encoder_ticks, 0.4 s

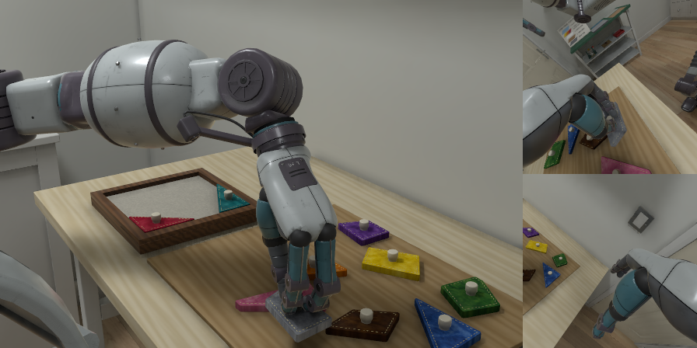R joints 105 79 -31 124 -102 100 -134, 595 -429 288, 0 0 -100, 99 -17 0, 119, tips 21 -13 152, 30 130 154, 6 130 155. L joints 122 30 -79 109 111 -69 -38, 583 -101 85, 0 0 -100, 42 91 1, 6, tips 21 -44 153, 34 -68 154, 9 -74 155. Torso joints 281. Base. Camera 60 -452 476, 74 57 -36, 60 -80 -1
3240,2947,1698,3454,893,3188,525,119,21,-13,152,30,130,154,6,130,155,3431,2384,1144,3289,3306,1261,1616,6,21,-44,153,34,-68,154,9,-74,155,281,0,0,2048

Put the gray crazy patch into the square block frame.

3242,2947,1698,3453,894,3190,524,119,21,-13,152,30,130,154,6,130,155,3474,2509,1120,3358,3188,1354,1904,0,21,-47,152,33,-67,154,9,-72,153,279,0,0,2048
